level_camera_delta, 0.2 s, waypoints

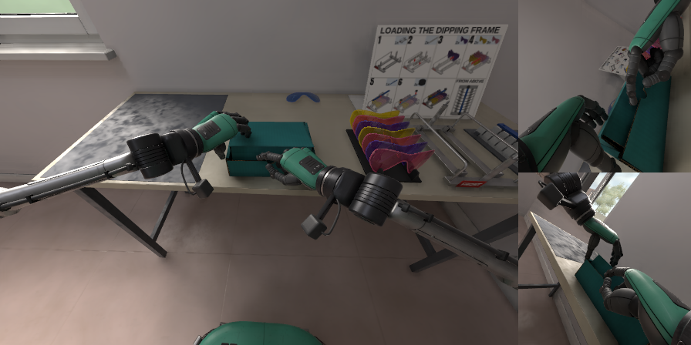R 41 344 295, -33 85 41, -53 -53 67, 0, tips 32 78 95, 29 111 121, 5 41 64, -10 37 59, -22 38 55. L -60 303 384, 23 76 61, -69 57 -45, 72, tips 9 13 122, 20 -76 126, 4 -73 125, -12 -74 121, -28 -76 109. Base. Head 3 34. Camera 391, -1 74 67, 100 1 0

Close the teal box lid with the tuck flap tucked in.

R502504497500500500500t500500500i500499501m500500500r500500500l500500501 L500505499500500503498t500500500i500502500r500500500l500500500 B500500500 E501500
